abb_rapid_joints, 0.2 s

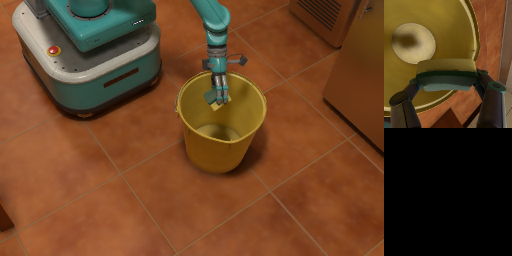R joints -27 52 86 -61 38 85, 569 154 307, 47 -23 -85, 78 -35 52, 75, tips 0 -47 122, 10 43 123, -10 42 123. Torso joints 6. Camera 1228 -474 1417, -45 36 -82, 58 81 4
MoveAbsJ [-27.2,52.0,86.3,-61.4,37.8,84.5], vmax, fine, tool0;
g_MoveTo 75.2;
Set_thumb [0.0,-47.0,121.5];
Set_index [9.7,42.9,123.0];
Set_middle [-9.7,42.4,123.1];
Set_torso [5.6];

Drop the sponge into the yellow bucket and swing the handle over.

MoveAbsJ [-28.6,57.3,83.7,-64.7,36.3,90.8], vmax, fine, tool0;
g_MoveTo 59.9;
Set_thumb [0.0,-42.1,122.0];
Set_index [9.7,38.6,123.3];
Set_middle [-9.7,38.8,123.3];
